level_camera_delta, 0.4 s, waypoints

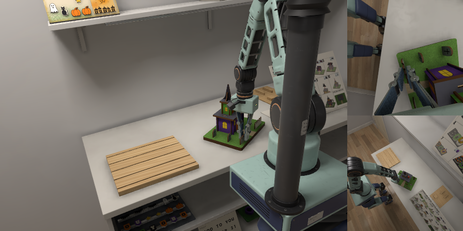R 245 602 981, 0 100 0, -79 0 62, 12. Base. Camera 650, -4 44 90, 100 10 0

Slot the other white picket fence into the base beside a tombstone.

R499464499 B500500500
